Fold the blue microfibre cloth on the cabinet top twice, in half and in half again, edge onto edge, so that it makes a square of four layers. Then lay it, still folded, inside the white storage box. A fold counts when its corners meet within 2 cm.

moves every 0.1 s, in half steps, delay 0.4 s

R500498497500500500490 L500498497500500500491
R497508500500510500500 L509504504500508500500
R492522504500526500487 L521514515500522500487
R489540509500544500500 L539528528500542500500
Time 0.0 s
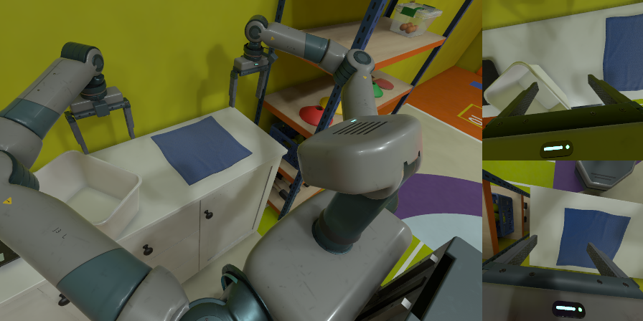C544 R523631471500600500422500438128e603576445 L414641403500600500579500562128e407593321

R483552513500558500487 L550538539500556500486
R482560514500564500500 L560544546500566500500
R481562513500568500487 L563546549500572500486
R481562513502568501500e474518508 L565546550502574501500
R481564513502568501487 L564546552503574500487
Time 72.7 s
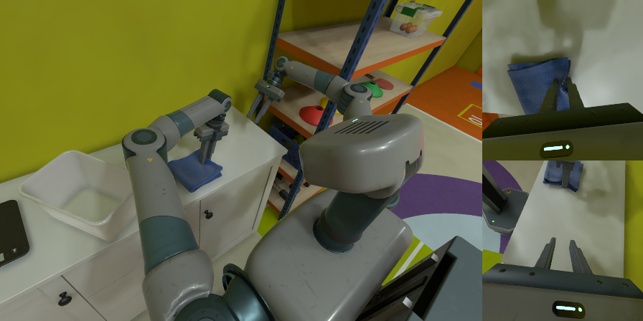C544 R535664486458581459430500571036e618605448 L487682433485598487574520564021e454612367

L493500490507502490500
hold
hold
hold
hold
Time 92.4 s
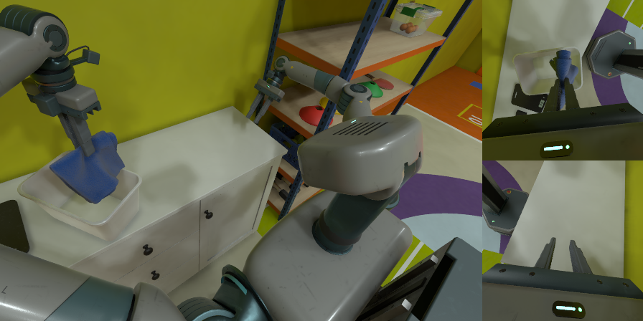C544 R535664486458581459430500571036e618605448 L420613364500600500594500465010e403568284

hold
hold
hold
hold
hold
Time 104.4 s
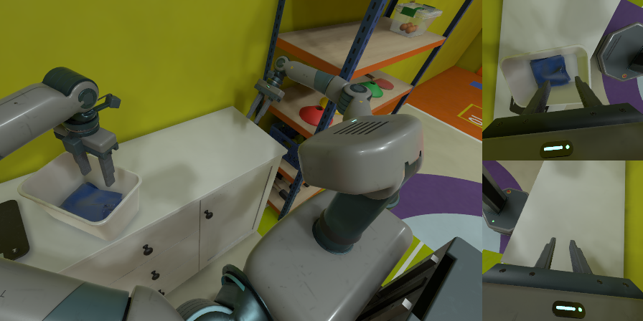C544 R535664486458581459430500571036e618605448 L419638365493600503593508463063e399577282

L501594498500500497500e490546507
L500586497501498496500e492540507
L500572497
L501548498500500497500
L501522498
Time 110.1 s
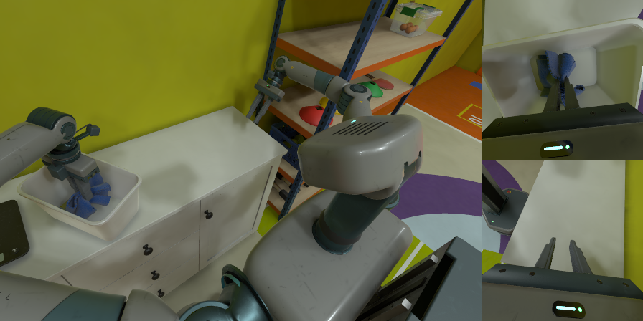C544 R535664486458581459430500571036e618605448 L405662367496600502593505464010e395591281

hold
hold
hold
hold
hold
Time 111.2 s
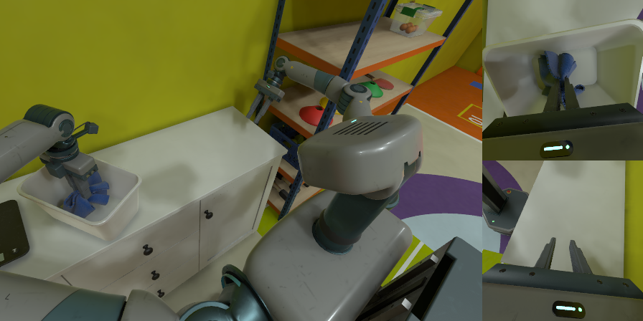C544 R535664486459581459430500571036e618605448 L404661367496600502593505464010e395591281

L545522496
L532530496
L521536495
L508540496e499514509
L499540494500502500500
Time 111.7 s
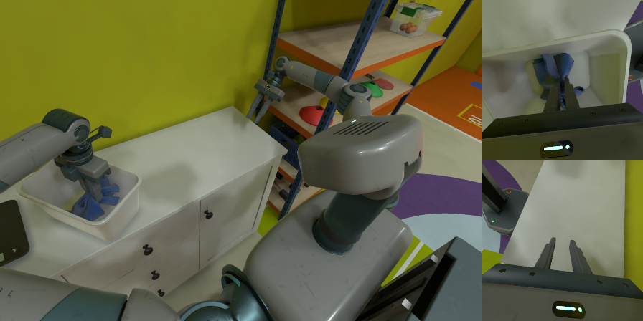C544 R535664486459581459430500571036e618605448 L413663367495600502593505463010e395591282

L490534493500506503500
L484528491502510504500
L477522491504512505500
L474520488504514505500
L472518487504516505500
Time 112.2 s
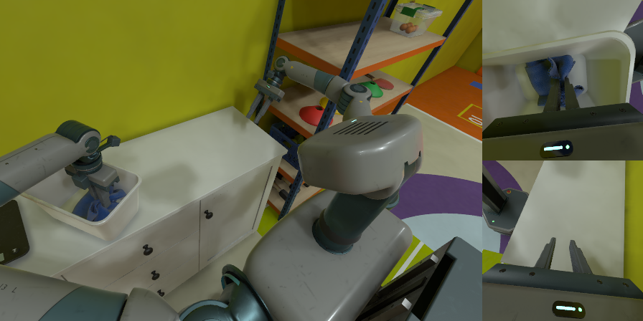C544 R535664486459581459430500571036e618605448 L416671366495600502593505463010e394593284

L474518488501516506500
L477516488500516503500
L478516489498514499500
L479518487496512495500
L484518488495512494500
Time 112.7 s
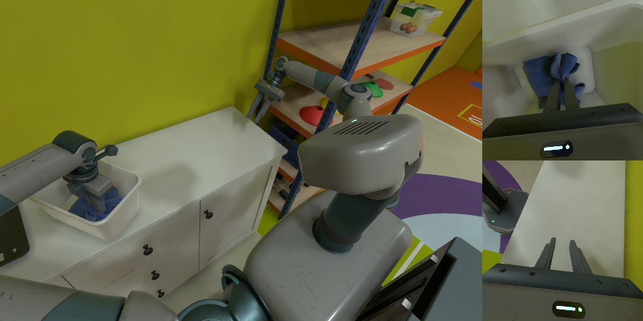C544 R535664486458581459430500571036e618605448 L411676364493600504589508455010e394596281

L490514490496510495500
hold
L499508494
hold
hold
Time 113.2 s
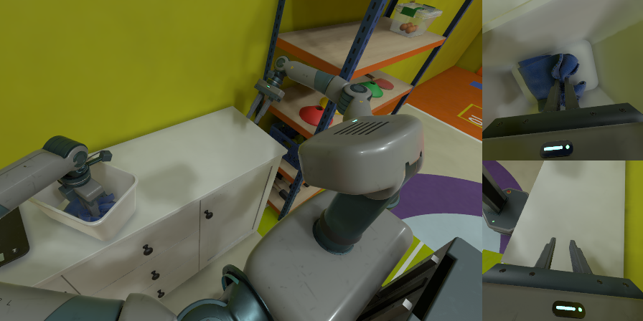C544 R535664486458581459430500571036e618605448 L407679363495600503585506447010e393599278

hold
R489496482501500498500
R474494464504500495500
R454492434508498493500
R438490412511498491500
R423488392513496489500e494470498
R415486379514496488500
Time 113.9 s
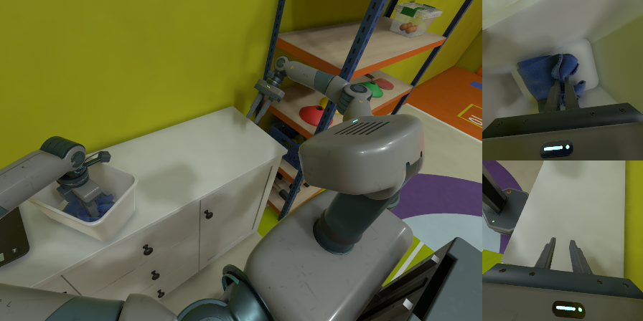C544 R535664486459581459430500571036e618605448 L407679362495600503584506446010e393599278

R410486372514496488500
R408486368515496486500
R408486368515496486500e428456507
R408484368515496486500e414452506
R410486369512496487500e399448503
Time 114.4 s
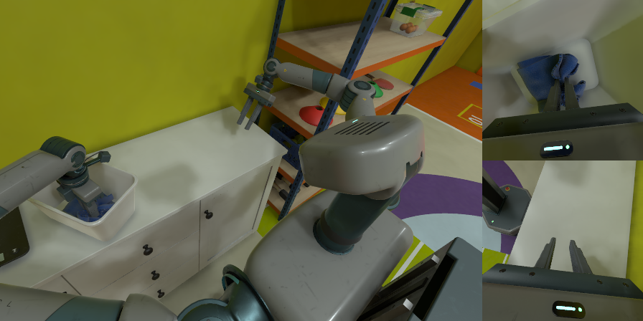C544 R522662469465587465429499570036e619601448 L407679362495600503584506446010e393599278

R408486371512496487500e387446499
R408486371514496488500
R408486371515496486500
R410486369515496486500
R410486369515496486500e347446465 L501506496
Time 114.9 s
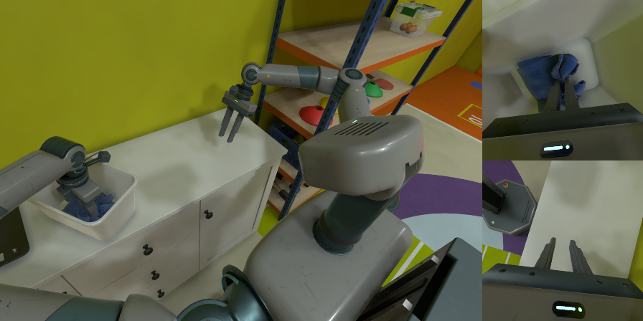C544 R504660443475593474427499568036e605591449 L407679362495600503584506446010e393599278

R408486371514496488500e342444452
R410486372514496488500e342446439
R414488377514496488500e349452432
R421488388513496489500
R437490407510496493500
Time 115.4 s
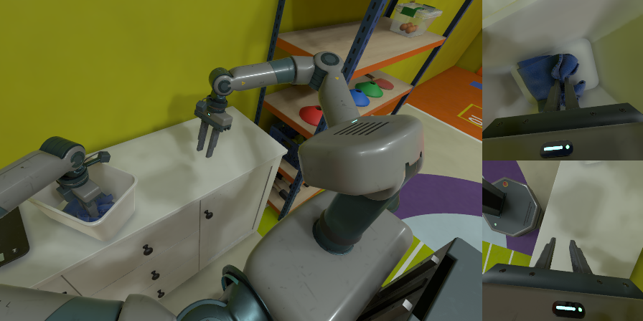C544 R485657417485597483425500566036e578580445 L407679362495600503584506446010e393599278

R452492430508498493500
R472494457
hold
hold
hold
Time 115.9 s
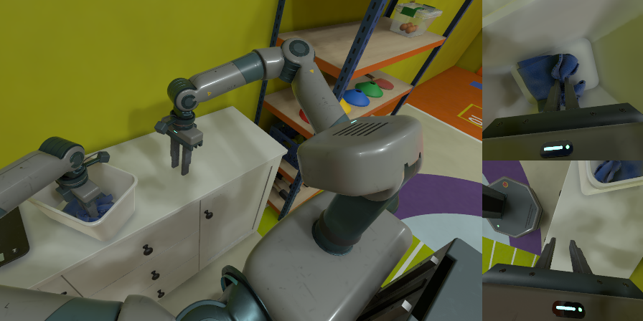C544 R468655393494600492423500564036e548570432 L406679362496600503584505446010e393599278

hold
hold
hold
R503500502
hold
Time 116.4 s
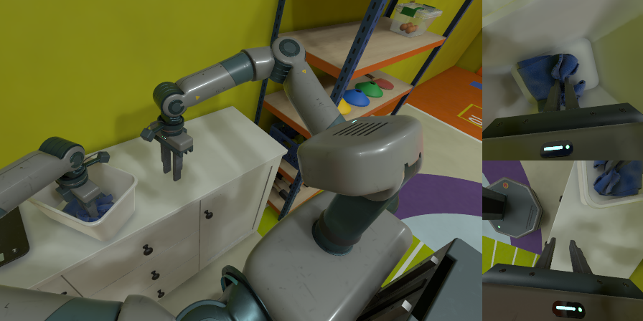C544 R464655387496600494423500564036e542569428 L406679362495600503584506446010e393599278

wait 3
L506508495498502499500
R503498500 L510510493497502498514
L515510489495502496500
L515506489495500494512
L518504489495498494500
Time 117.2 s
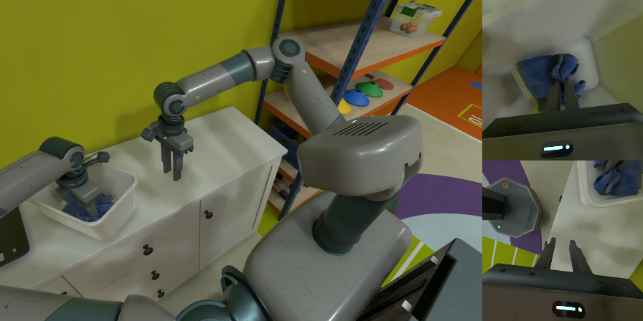C544 R464655388496600494423500564036e542569428 L406679362495600503584506446010e393599278

L518504489495498494510
L521504488
L520504490498500496507
L516504492
L510504493498502496500
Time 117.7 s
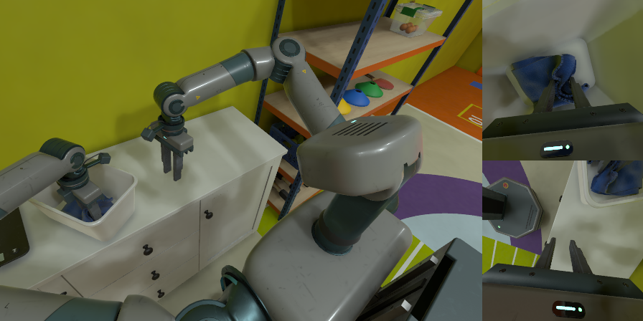C544 R464655388496600494423500564036e542569428 L408680361498600501584502445046e393600278

hold
hold
L507504498498500499500
hold
hold
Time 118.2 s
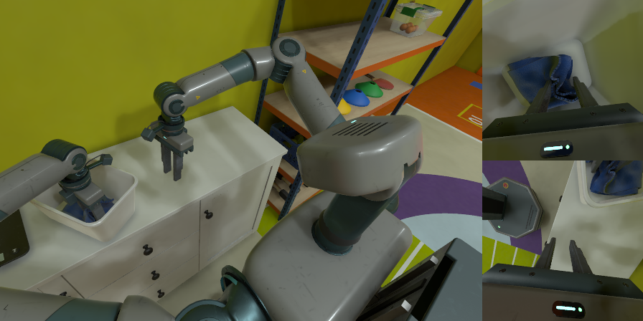C544 R464655388496600494423500564036e542569428 L411680359499600500584501445054e393600277

L504504498
hold
L506494499
L507476498497498498500
L507458498e504476505
L506446499
L504438501
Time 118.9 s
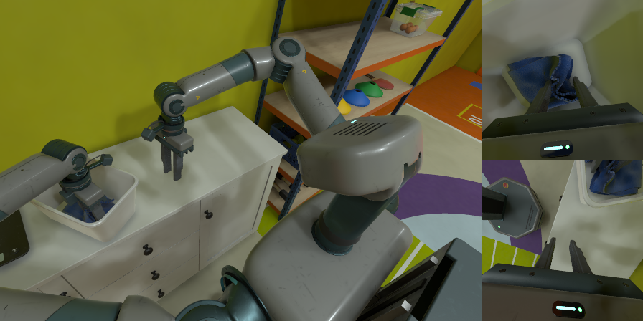C544 R464655388496600494423500564036e542569428 L411680359499600500583501445054e393600277

L504436501
L503436500
L502436501
L503438500
L502440501
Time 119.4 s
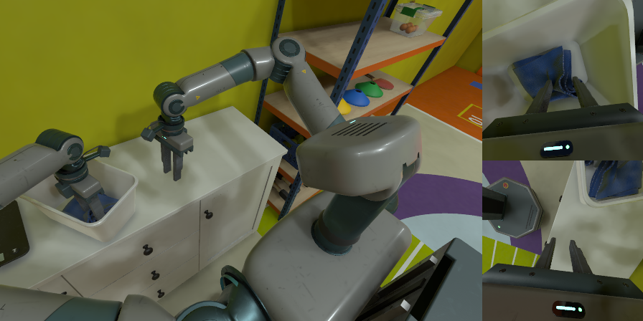C544 R464655388496600494423501564036e542569428 L411671359500600499584499445054e393596277

L503452500
L503470500
hold
hold
hold
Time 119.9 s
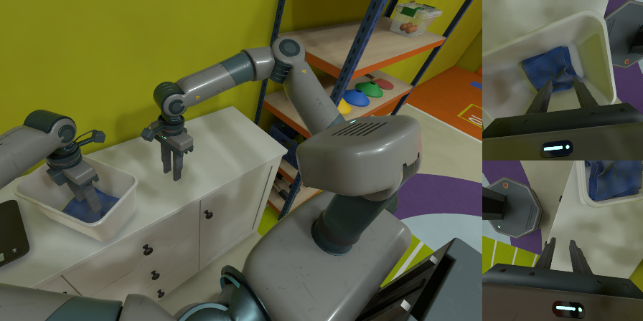C544 R464655388496600494423501564036e542569428 L411659359501600499584499446054e394591276

hold
hold
hold
L506498502
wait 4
L499508519506494502508e500502507
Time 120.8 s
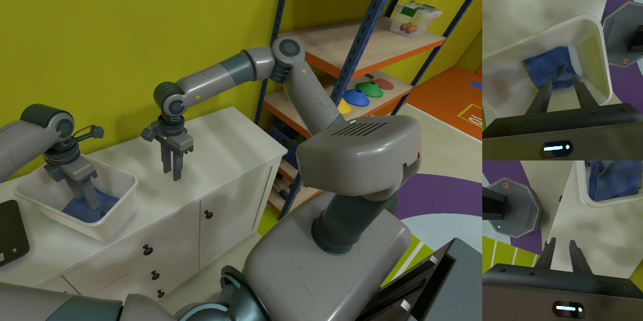C544 R464655388496600494423501564036e542569428 L411657359500600499584499446054e395589277

L494520538512490504518e499506514
L490532562519486504500e499512522
L486538574521484505510
L484542580524482505500
L485542578524482508503
L491542563521484505500
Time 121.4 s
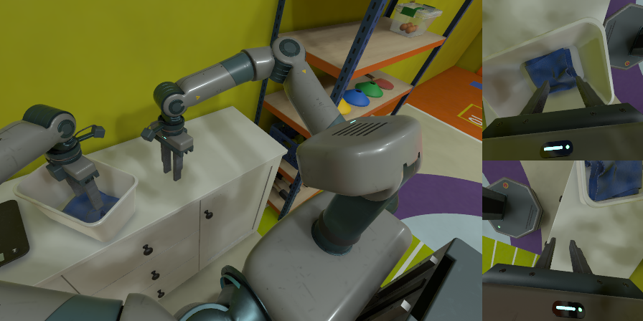C544 R464655388496600494423500564036e542569428 L411658362500600501585501448072e395589277

L495542544516488505500
L502542521
L505542506
L508534499
L508526496
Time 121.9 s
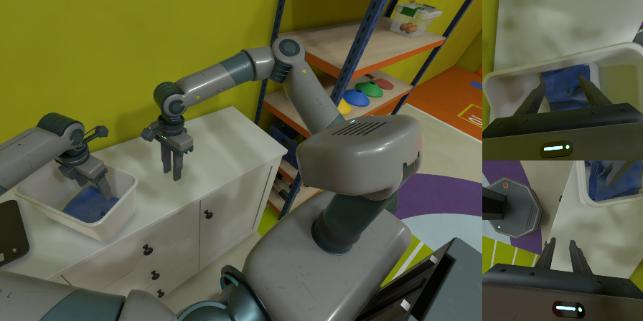C544 R464655388496600494423501564036e542569428 L408667377495599516590511459085e394594283

L509516494
L509510491
L510508490
L508506489
L510504490
